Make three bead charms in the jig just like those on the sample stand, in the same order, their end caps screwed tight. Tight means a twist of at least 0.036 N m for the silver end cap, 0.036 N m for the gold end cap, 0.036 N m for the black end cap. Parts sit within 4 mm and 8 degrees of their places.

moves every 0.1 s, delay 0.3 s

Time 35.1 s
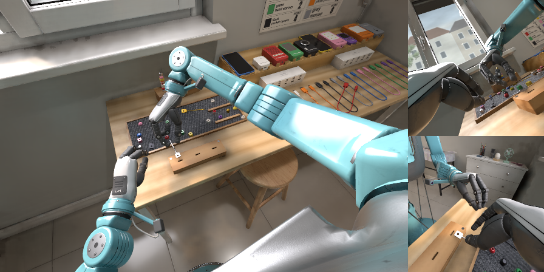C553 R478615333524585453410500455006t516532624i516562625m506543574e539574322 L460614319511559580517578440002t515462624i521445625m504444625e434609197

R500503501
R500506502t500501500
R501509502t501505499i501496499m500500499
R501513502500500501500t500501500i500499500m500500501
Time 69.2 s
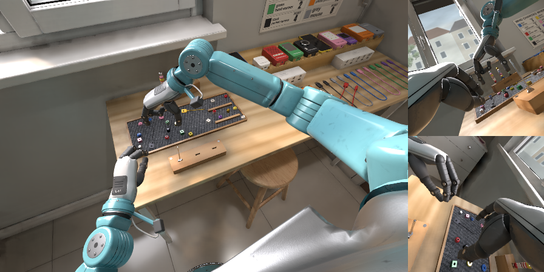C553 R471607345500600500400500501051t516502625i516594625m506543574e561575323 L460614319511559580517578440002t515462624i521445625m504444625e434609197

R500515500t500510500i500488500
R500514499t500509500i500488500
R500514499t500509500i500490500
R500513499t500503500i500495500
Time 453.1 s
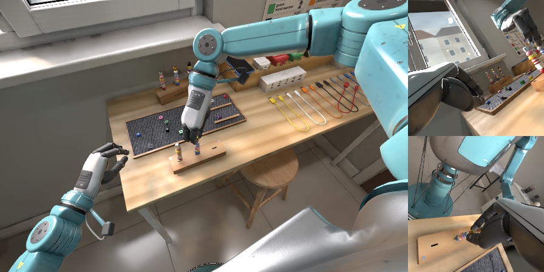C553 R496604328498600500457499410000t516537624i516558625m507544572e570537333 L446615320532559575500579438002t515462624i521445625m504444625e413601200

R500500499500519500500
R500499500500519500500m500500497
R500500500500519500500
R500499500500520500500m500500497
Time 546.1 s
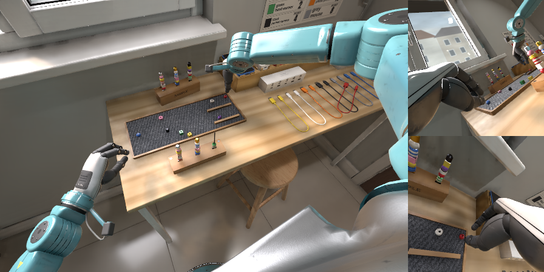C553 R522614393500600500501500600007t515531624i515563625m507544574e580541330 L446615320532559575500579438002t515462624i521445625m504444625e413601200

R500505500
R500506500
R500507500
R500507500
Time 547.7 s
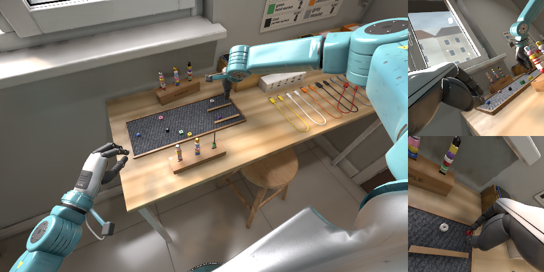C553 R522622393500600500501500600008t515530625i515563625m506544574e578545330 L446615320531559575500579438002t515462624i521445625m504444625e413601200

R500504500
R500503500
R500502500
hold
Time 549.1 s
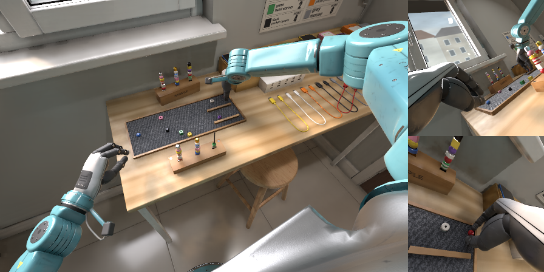C553 R522624394500600500501500600008t515530625i515562625m506544574e577547331 L446615320531559575500579438002t515462624i521445625m504444625e413602201

Ri501495500
Rt500506500i501493500
Rt500503499i501495499
Rt501507497i502492497m500500497
Rt501508497
Rt501510497i501490497m500500497
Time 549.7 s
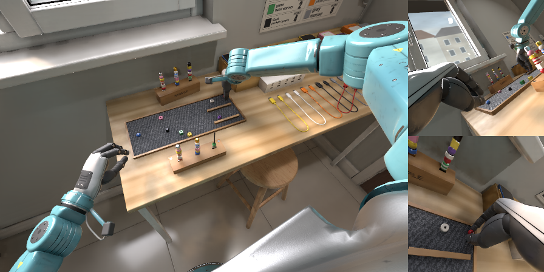C553 R522624394500600500501500600002t515534625i516559626m506544574e577547331 L446615320532559575500579438002t515462624i521445625m504444625e413602201

R500501499m500500497
R501498499
R501495499t501509498m500500497
R501492500
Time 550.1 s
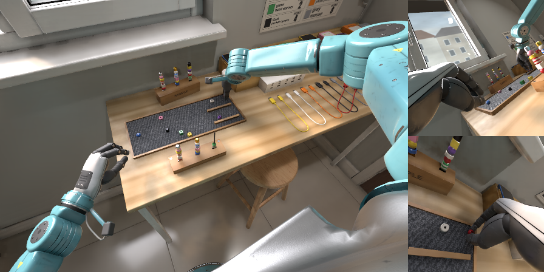C553 R522624394500600500501500600001t515535624i516558626m506544571e577547331 L446615320532559575500579438002t515462624i521445625m504444625e413602201

R500491500m500500497
R500491500
R499493500m500500497
hold
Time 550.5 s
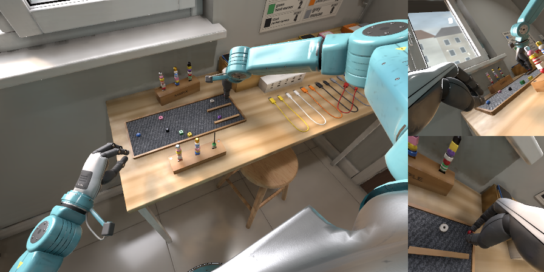C553 R522622394500600500501500600001t515535625i516558626m506544568e578546330 L446615320532559575500579438002t515462624i521445625m504444625e413601200

hold
R500500500
hold
R500499499
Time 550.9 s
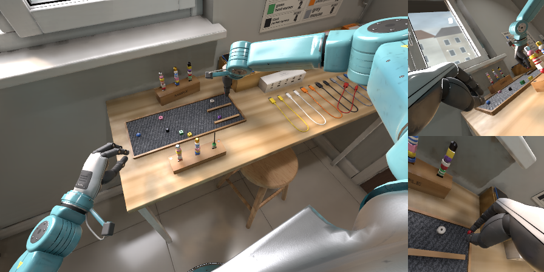C553 R522619394500600500501500600001t515535625i516558626m507544565e579545330 L446615320531559575500579438002t515462624i521445625m504444625e413601200

R499496496500498500500
R499492492500496500500
R499487487500493500500
R498484483500491500500e515488495
R496481480500489500500
R494479477500488500500
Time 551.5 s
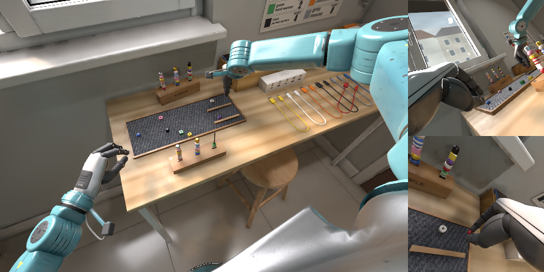C553 R522618392500600500498500600001t515535625i516558626m507544565e580544330 L446615320532559575500579438002t515462624i521445625m504444625e413601200

R493479475500486500500
R494480474499485500500
R494483472499485500500
R493486471499484500500
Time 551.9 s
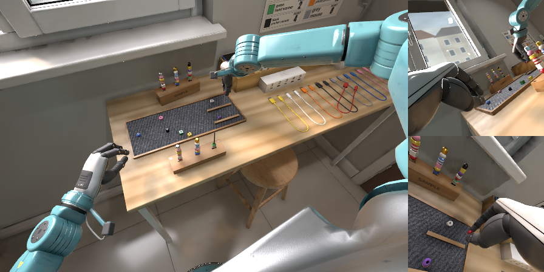C553 R520610384500600501483499599001t515535625i516558626m507544565e587540328 L445616320532559575500579438002t515462624i521445625m504444625e414602201

R493489471500484500500
R493490472500484500500
R493492472499484500500
R493493472499483500500
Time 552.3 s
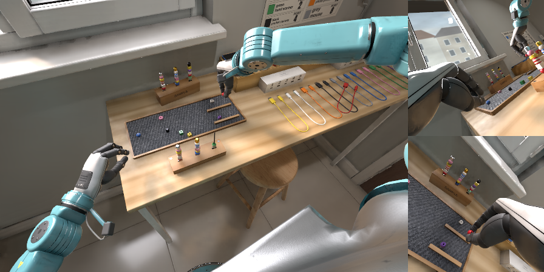C553 R517603373500600500462500592001t515535625i516558626m507544565e594537324 L445616320532559575500579438002t515462624i521445625m504444625e414602201

R494495471499483500500
R494496471500483500500
R493496472500484500500
R493496472499484500500e504495497
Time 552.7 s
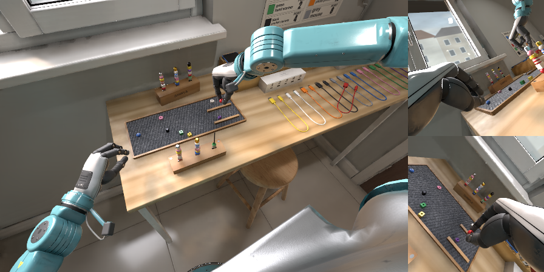C553 R514599361500600500441500581001t515535625i516558626m507544565e598536321 L446616320532559575500579438002t515462624i521445625m504444625e414602201

R494497471499484500500
R494498470500484500500
R495500471500485500500
R496502475499487500500
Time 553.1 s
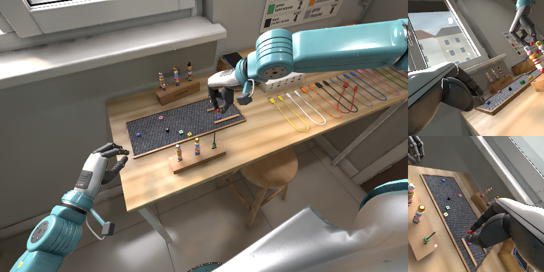C553 R512598349500600501424500565001t515535625i516558626m507544565e601535319 L445616320532559575500579438002t515462624i521445625m504444625e413602200

R496503482499491500500
R496503489499494500500
R498504495
R500505499
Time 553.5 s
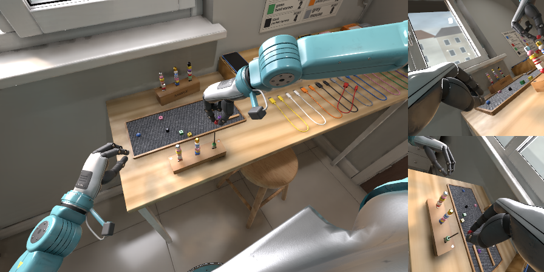C553 R510597337500600501412500547001t515535625i516558626m507544565e603535318 L446615320532559575500579438002t515462624i521445625m504444625e413601200

R500505500500500500500
R500504500
R499503499
R499502499
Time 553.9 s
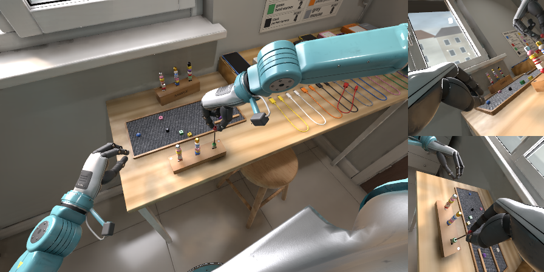C553 R509599334500600500409500542001t515535625i516558626m507544565e602536318 L446615320531559575500579438002t515462624i521445625m504444625e413602200

hold
hold
hold
R499501500
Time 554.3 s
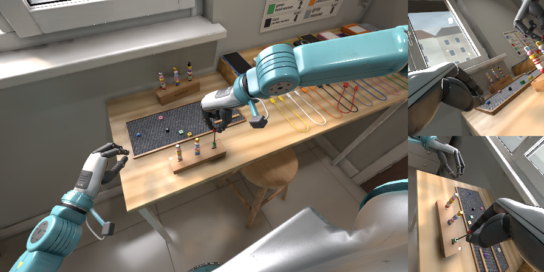C553 R509600334500600500409500542001t515535625i516558626m507544565e602536319 L446615320531559575500579438002t515462624i521445625m504444625e413602200

R499502500
R499504500
R499504500
R500504500
R500504500
R500504500
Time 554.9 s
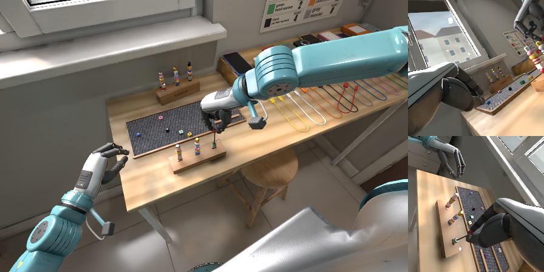C553 R508601334500600500409500542001t515535625i516558626m507544565e601536319 L446615320532559575500579438002t515462624i521445625m504444625e413602200

R500503500
R500502500
hold
hold
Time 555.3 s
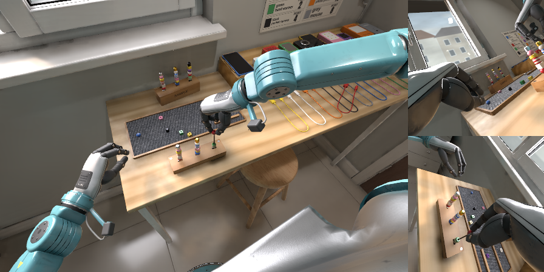C553 R508603334500600500409500542001t515535625i516558626m507544565e601537319 L446615320532559575500579438002t515462624i521445625m504444625e413602200

hold
Rt501505499i501496499
Rt500501500i500499500
Rt500499500i500501500
Rt500499500i500501500
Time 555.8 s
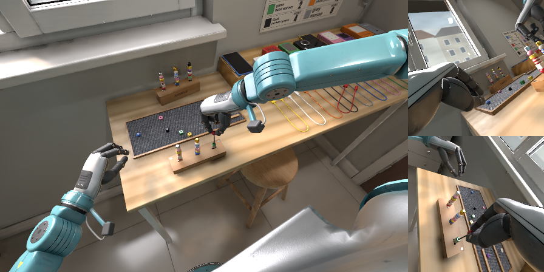C553 R508603334500600500409500542001t515535625i516558626m507544565e601537319 L446615320532559575500579438002t515462624i521445625m504444625e413602200

Rt500498499i500502499
Rt500497500i499503500
Rt500494499i499506499m500499503
Rt500497500m500500505
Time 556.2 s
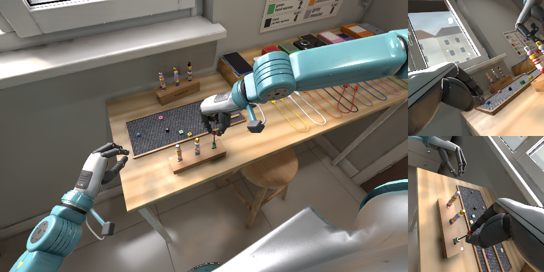C553 R508603334500600500409500542004t515533625i516559626m507544565e601537319 L446615320532559575500579438002t515462624i521445625m504444625e413602200

Ri500503500m500500504
hold
Ri500499500m500500502
hold
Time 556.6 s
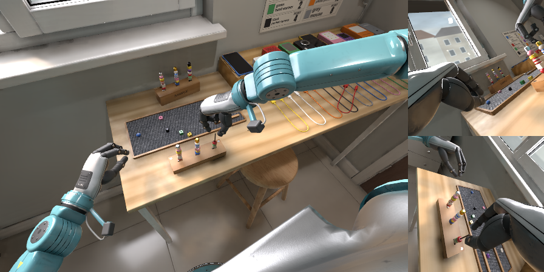C553 R508603334500600500409500542010t515529625i515564625m507543567e601537319 L446615320532559575500579438002t515462624i521445625m504444625e413602200

Rm500500502
Rm500500502
Rm500500502
R500499501m499500502
R500494501m499500502
R500489503
R501490513501496500500
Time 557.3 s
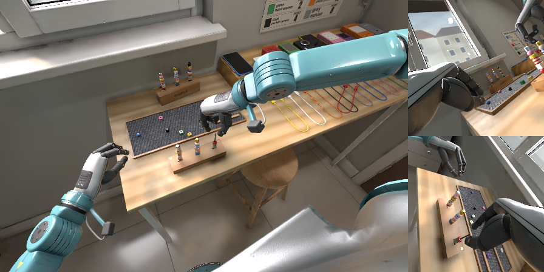C553 R508603334500600500409500542010t515529625i515564626m507543572e601537319 L446615320532559575500579438002t515462624i521445625m504444625e413602200

R501494526502492500500
R501498535503489500500
R500499539503486500500
R499499541503485499500e486495510
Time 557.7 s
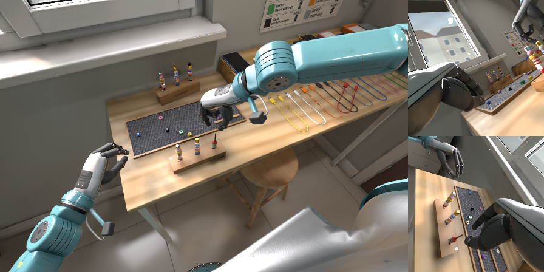C553 R508600336500600501408500540010t515529625i515564626m506543574e601536319 L446615320532559575500579438002t515462624i521445625m504444625e413602201

R499500542504485499500
R499504541504486500500
R500508539504486500500
R500512537503487500500
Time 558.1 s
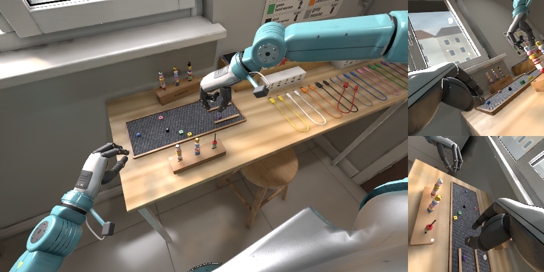C553 R508599354500600505402499520010t515529625i515564626m506543574e598535322 L446615320531559575500579438002t515462624i521445625m504444625e413602200

R500515536503487500500
R500519535504488499500
R500522534504488499500
R500522531503490499500
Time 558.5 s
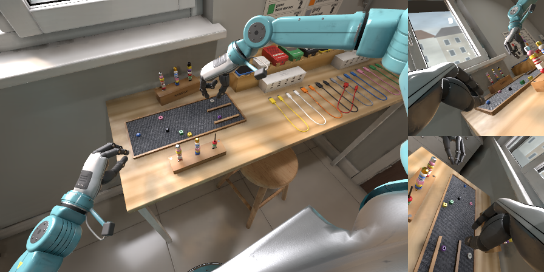C553 R508603370499600509400499501010t515529625i515564626m506543574e589537327 L446615320531559575500579438002t515462624i521445625m504444625e413601200

R500521527502492500500
R501516520502494500500
R501511512502496500500
R501505506
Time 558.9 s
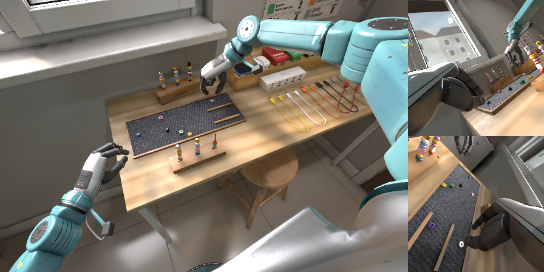C553 R508611384498599512401500485010t515529625i515564626m506543574e577545331 L446615320531559575500578438002t515462624i521445625m504444625e413601200

hold
hold
hold
Rt500499500i500502500
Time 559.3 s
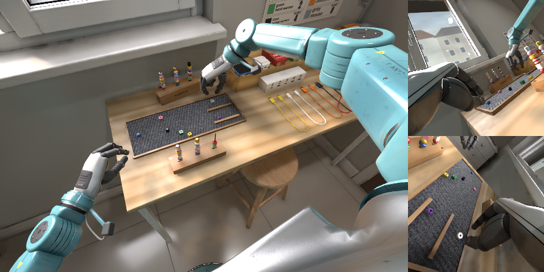C553 R508615388497599514402500480010t515529625i515564626m506543574e569549332 L446615320531559575500579438002t515462624i521445625m504444625e413601200

Rt500491501i499512502
Rt500476502i499527502
Rt500466500i499534499
Rt501469497i501528496
hold
Rt500491498
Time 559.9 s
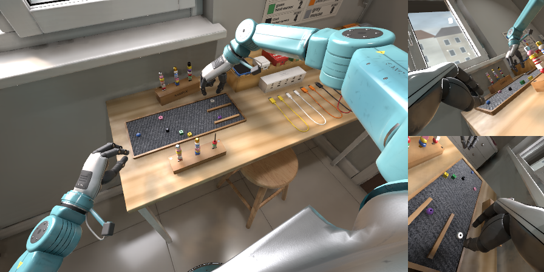C553 R508615388497599514402500480027t515519626i514578628m506543574e569549332 L446615320532559575500579438002t515462624i521445625m504444625e413601200

hold
hold
hold
hold
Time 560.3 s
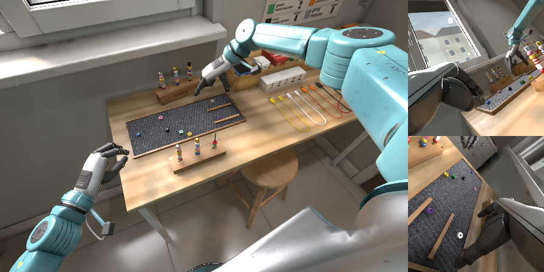C553 R508615388497599514402500480071t515489623i515605624m506543574e569549332 L446615320532559575500579438002t515462624i521445625m504444625e413601200

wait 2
Rt500506502i500493502
R499501501t500512502i500487502
Rt500515501i500484498
Rt500511499i500488495
Rt500508494i500489487
Rt500508489i501489485
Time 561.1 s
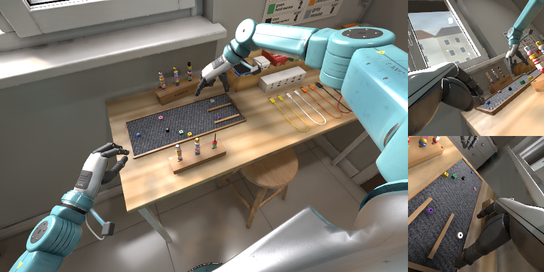C553 R508615388497599514402500480067t515491624i515602625m506543574e569549332 L446615320532559575500579438002t515462624i521445625m504444625e413601200

Rt501510484i501490489
Rt501509487i501490495
Rt501511492i501491499
Rt501510497i501494499
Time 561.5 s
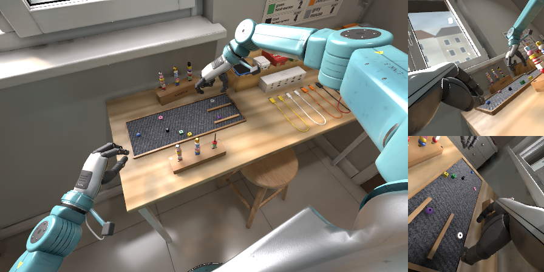C553 R508616389497599514402500480041t515507622i516582616m506543574e569549332 L446615320531559575500579438002t515462624i521445625m504444625e413601200

Rt501511499i501495500
Rt499499499i500498499
Rt499495500i500499500
Rt500499500i500498500
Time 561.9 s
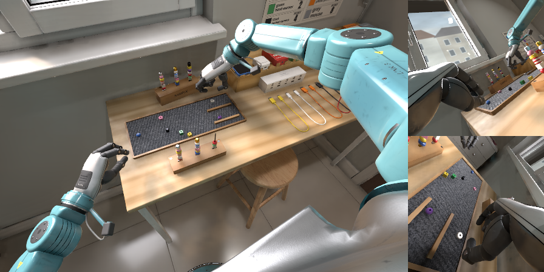C553 R508616389497599514402500480020t517521607i517569608m506543574e569549332 L446615320531559575500579438002t515462624i521445625m504444625e413601200

Rt501503500
Rt501504500
Rt501505500
Rt500501500i500498500
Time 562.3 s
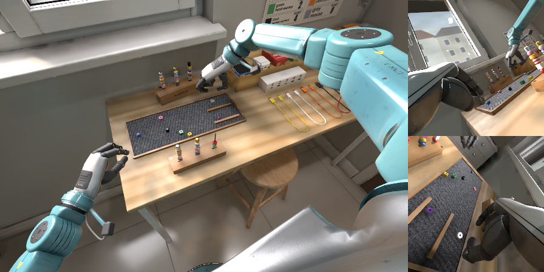C553 R508616389497599514402500480019t516521606i517567608m506543574e569549332 L446615320532559575500579438002t515462624i521445625m504444625e413601200

Ri500499500
Rt500499500
Rt500503499i500498499m500500499
R500501500t500503500i500501500m500500501
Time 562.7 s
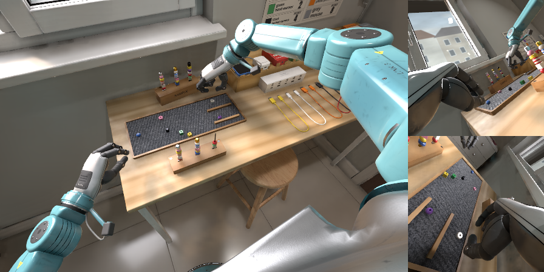C553 R508616389497599514402500480012t517527606i518565608m506543574e569549332 L446615320532559575500579438002t515462624i521445625m504444625e413601200

R501502500i500501500
R501504500
R500506500
R499507500
R500506501e495500500
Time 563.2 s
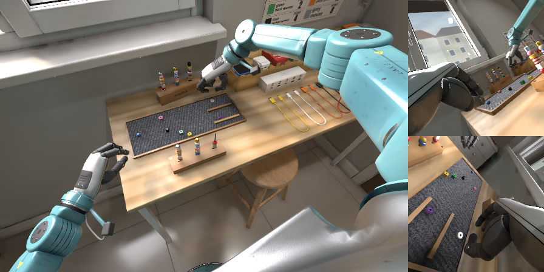C553 R508616389497599514402500480010t517529606i518565608m506543574e569549332 L446615320532559575500579438002t515462624i521445625m504444625e413601200

R501507500
R500508500
R499511499
R500510500
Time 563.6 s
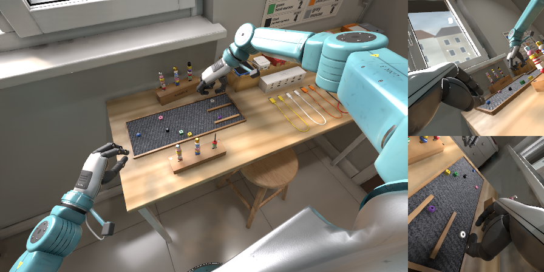C553 R508619389497599514402500480010t517529606i518565608m506543574e567550332 L446615320532559575500579438002t515462624i521445625m504444625e414601200

R501510500
R501509500
R500508500
R500506501
